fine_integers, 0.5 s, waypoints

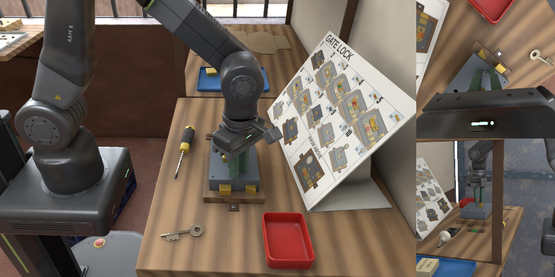R 476 -54 71, 2 0 -100, -70 -71 -1, 18. Camera 436 -558 537, -4 80 -60, 100 4 -1
47566,-5367,7101,-29063,11855,-304,1798

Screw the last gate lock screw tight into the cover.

47605,-5386,7102,-29204,11521,-261,0
